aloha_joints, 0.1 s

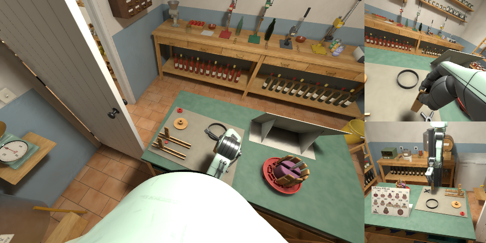R joints 32 -3 134 2 -91 23, 480 -197 210, 21 18 -96, 67 -75 1, 3, tips 19 43 148, 31 65 150, 8 66 150, -13 52 68. Torso joints 794. Base. Camera 103 2 895, 59 2 -80, 3 -100 0
[0.551, -0.046, 2.331, 0.032, -1.586, 0.395, 0.03, 0.019, 0.043, 0.148, 0.031, 0.065, 0.150, 0.008, 0.066, 0.150, -0.013, 0.052, 0.068, 0.794, 0.000, 0.000, 0.000]

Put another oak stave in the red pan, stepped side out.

[0.712, -0.024, 2.295, 0.070, -1.569, 0.340, 0.00, 0.022, 0.068, 0.139, 0.028, 0.052, 0.145, 0.007, 0.054, 0.145, -0.013, 0.052, 0.068, 0.794, 0.000, 0.000, 0.000]
